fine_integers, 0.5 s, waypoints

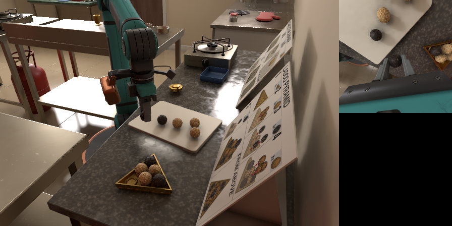R 458 32 95, 0 0 -100, 99 11 0, 34. Camera 1147 -57 528, -82 20 -53, 25 97 -2
45837,3214,9482,-20944,-23357,3,3358

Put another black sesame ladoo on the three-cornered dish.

62887,-3743,8398,-20981,-23395,20,3029
